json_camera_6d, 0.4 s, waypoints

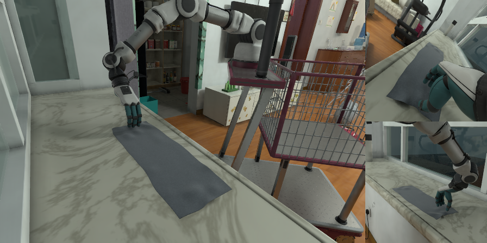R -194 -3 776, -2 92 38, 57 32 -75, 46, tips 13 16 123, 23 77 126, 3 77 126, -13 76 122. Camera 1020, 4 -91 -41
{"arm": {"position": [-0.194, -0.003, 0.776], "rotation": [0.820, -0.202, 0.535, 0.572, 0.323, -0.754], "gripper": 0.046, "thumb": [0.013, 0.016, 0.123], "index": [0.023, 0.077, 0.126], "middle": [0.003, 0.077, 0.126], "ring": [-0.013, 0.076, 0.122]}}

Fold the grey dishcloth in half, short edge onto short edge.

{"arm": {"position": [-0.195, 0.009, 0.782], "rotation": [0.820, -0.202, 0.535, 0.571, 0.323, -0.754], "gripper": 0.045, "thumb": [0.014, 0.017, 0.124], "index": [0.022, 0.077, 0.126], "middle": [0.004, 0.077, 0.126], "ring": [-0.013, 0.077, 0.122]}}
